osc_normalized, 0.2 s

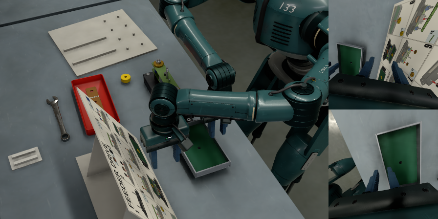R 367 132 76, -1 0 -100, 100 -8 -1, 25. L 578 222 158, 0 -1 -100, 100 -8 0, 50. Base. Camera 933 973 1128, -31 -65 -69, -90 44 -2

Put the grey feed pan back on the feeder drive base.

[0.020, 0.002, -0.056, 0.000, 0.000, 0.014, 0.55, 0.000, 0.000, 0.000, 0.000, 0.000, 0.000, 0.10, 0.000, 0.000, 0.000]
